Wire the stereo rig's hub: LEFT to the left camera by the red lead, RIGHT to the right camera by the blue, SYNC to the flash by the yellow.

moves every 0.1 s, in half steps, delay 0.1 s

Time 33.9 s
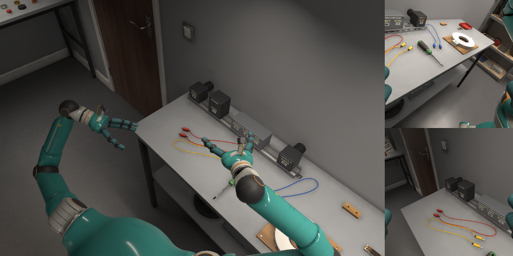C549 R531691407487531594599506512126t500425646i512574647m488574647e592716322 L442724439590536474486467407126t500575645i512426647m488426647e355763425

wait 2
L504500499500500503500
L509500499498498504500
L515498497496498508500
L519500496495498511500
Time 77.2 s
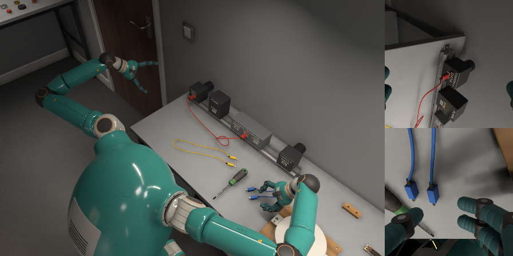C549 R573777402454586522518533407034t500461645i512512643m488512643e566718323 L450745552569566530543429556126t500575645i512426647m488426647e350723492

Ri500487496m500486495
Ri500489496
Rm500495498
hold
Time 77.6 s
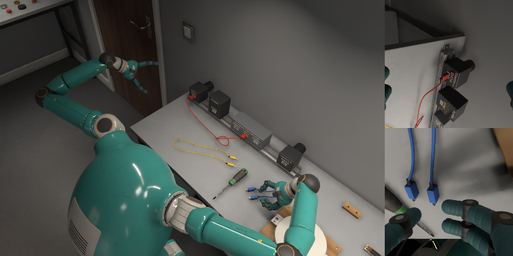C549 R573777402454586522518533407021t500460645i512498638m488497638e566718323 L450745552569566530543429556126t500575645i512426647m488426647e350723492

hold
R491508511496502491500
R482518520490504480500
R479520525487504475500
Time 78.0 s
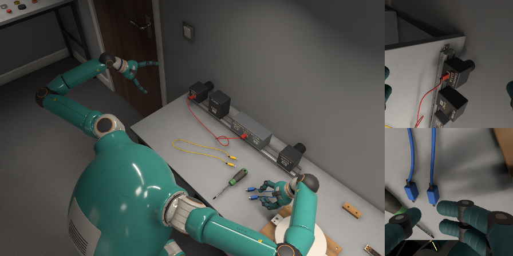C549 R572779403459589520518530406019t500460645i512496638m488496638e566719324 L450745552569566530543429556126t500575645i512426647m488426647e350723492

R480522524488504477500
R488530514494504485500
R495536504498502494500
R500532500
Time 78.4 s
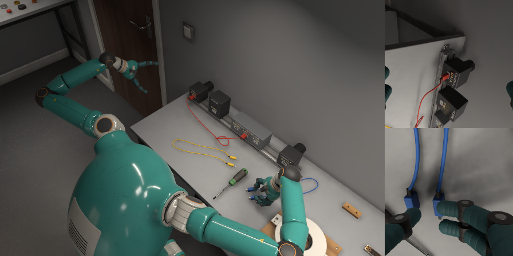C549 R569785407472595515519521404019t500460645i512496638m488496638e568722326 L450745552569566530543429556126t500575645i512426647m488426647e350723492

R500520500
R500510500
hold
hold
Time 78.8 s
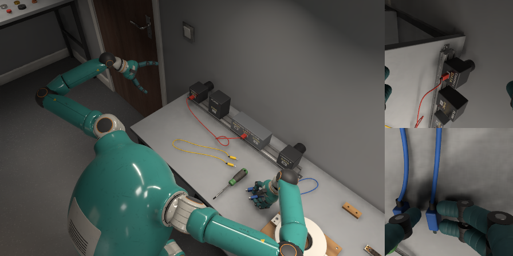C549 R569789407472595515519521404019t500460645i512496638m488496638e569723326 L450745552569566530543429556126t500575645i512426647m488426647e350723492

hold
Rt500517500
Rt500518500
Rt500520498
Rt500520497
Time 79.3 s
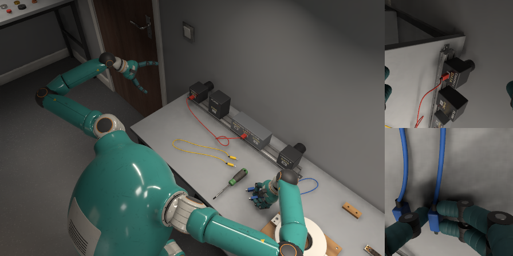C549 R569789407472595515519521404007t500473646i512497638m488497638e569723326 L450745552569566530543429556126t500575645i512426647m488426647e350723492

Rt500522494
Rt500522493i500497498m500496498
Rt500523492i500493496m500493496
Ri500489493m500489494
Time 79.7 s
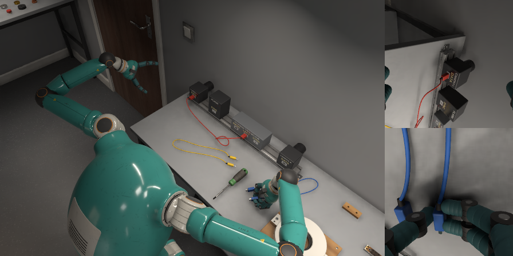C549 R569788407472595516519521404005t500478646i512500640m488500639e569723326 L450745552569566530543429556126t500575645i512426647m488426647e350723492

Rt500521492i500486491m500486492
Ri500485490
hold
hold
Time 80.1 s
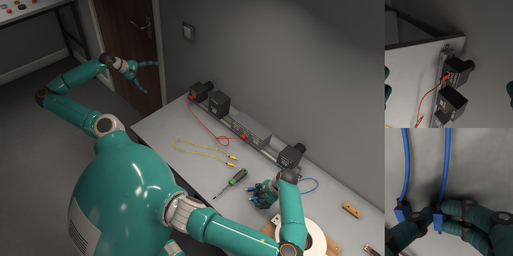C549 R569788407472595516519521404005t500477646i512500639m488499639e569723326 L450745552569566530543429556126t500575645i512426647m488426647e350723492

R502492499
R500476500498502501500
R497452510495510511500
R493434517491520521500
R492424526487524527500
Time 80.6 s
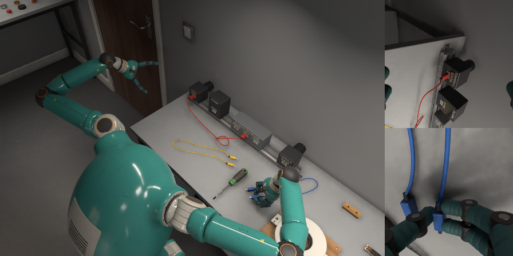C549 R569781408468594515513520403005t500478646i512500639m488499639e570723328 L450745552569566530543429556126t500575645i512426647m488426647e350723492

R489420530487524527500
R486424532487526527500e522508544 Le502500499
R485432533487526527500e520504545
R486448535488524528500 Le502508503
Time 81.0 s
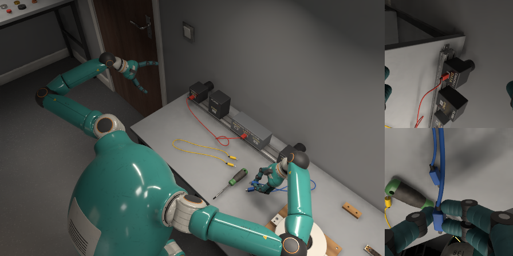C549 R566765414453587513491510401005t500478646i512500639m488499639e574725337 L450745552569566530543429556126t500575645i512426647m488426647e350723492

R487460537488524528500
R484478536487524527500
R484484536487526527500
R484490536487526527500
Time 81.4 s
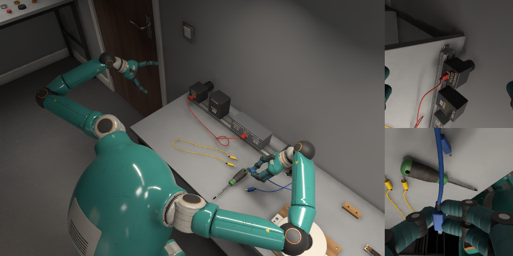C549 R562756422439577515472497404005t500478646i512500639m488499639e577728344 L450745552569566530543429556126t500575645i512426647m488426647e350724492

R485494538487526527500
R485498538490526527500
R484500536490526527500
R484500536487524527500
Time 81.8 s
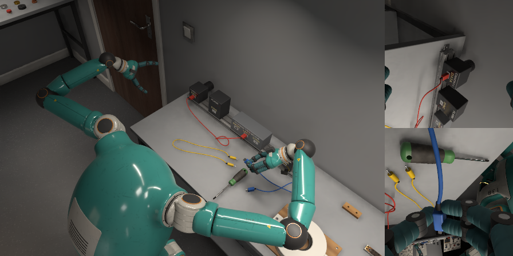C549 R559755431428565522456481412005t500478646i512500639m488499639e579732348 L450745552569566530543429556126t500575645i512426647m488426647e350724492

R484500536487524527500
R485502538489526525500
R485502538489526525500
R485502538489526525500
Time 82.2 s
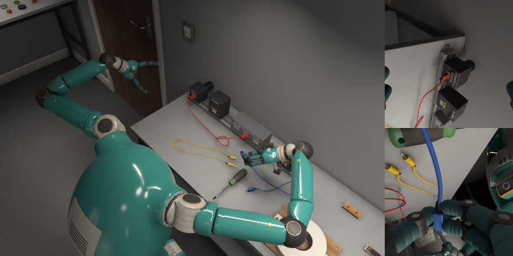C549 R555755439421553530447463424005t500478646i512500639m488499639e579735351 L450745552569566530543429556126t500575645i512426647m488426647e350724492

R485502538487526527500
R486502539487524527500
R488504541489524525500
R489504543489526525500
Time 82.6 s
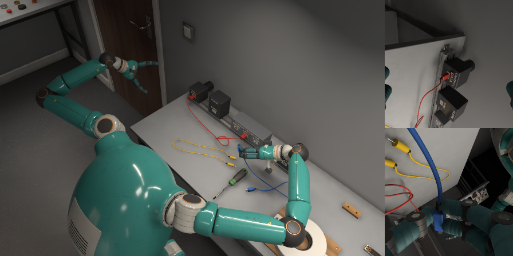C549 R552755448418540540443445439005t500478646i512500639m488499639e580738353 L450745552569566530543429556126t500575645i512426647m488426647e350724492

R492502543487526527500
R493502545487526527500
R493504545489526525500
R494504546489526525500e500508507
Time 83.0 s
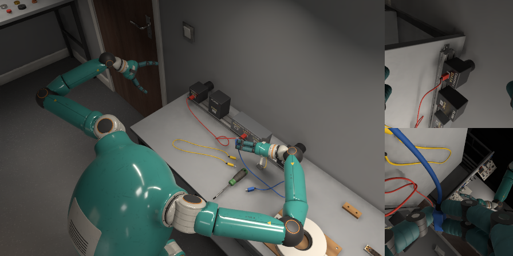C549 R550755457420529553446428456005t500478646i512500639m488499639e580742354 L450745552569566530543429556126t500575645i512426647m488426647e350724492

R494504546490526527500e500508507
R494506546489526525500
R494512546487526527500
R494512544487524527500
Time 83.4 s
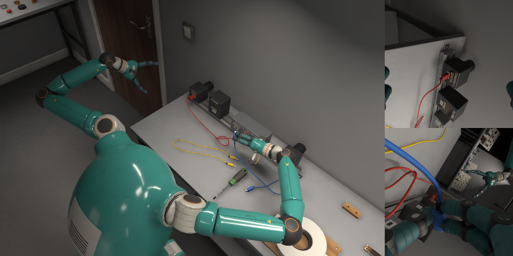C549 R549756468427519565454415473005t500478646i512500639m488499639e580744356 L450745552569566530543429556126t500575645i512426647m488426647e350724492

R493518545487526527500
R494524544489526525500
R493532542489526525500
R495540541489526525500
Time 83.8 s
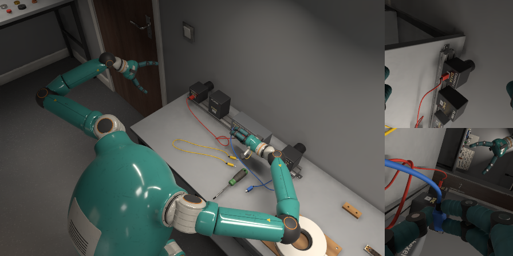C549 R547760478437512577469406489005t500478646i512500639m488499639e580749359 L450745552569566530543429556126t500575645i512426647m488426647e350724492

R494548536487526527500
R495552531487526527500
R494548526489524525500
R496532515493514515500
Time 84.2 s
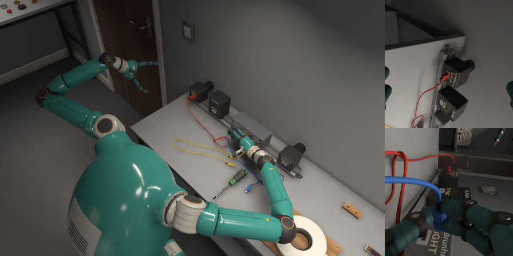C549 R547770485451509586488401503005t500478646i512500639m488499639e578756361 L450745552569566530543429556126t500575645i512426647m488426647e350724492

hold
hold
R500500500500500500500
R501500502
R507498507499502498500
